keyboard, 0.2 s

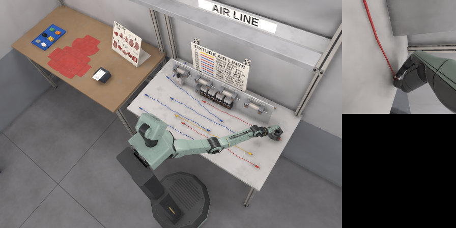R 542 1907 826, 58 70 -42, 59 0 81, 0, tips 19 43 148, 22 69 150, 8 52 88, -13 49 79. Base. Camera 1925, -13 86 50, 99 15 0

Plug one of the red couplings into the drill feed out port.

> thumb 3 14 -10 index 3 -12 -9 middle 0 0 -1 ring 0 0 -1
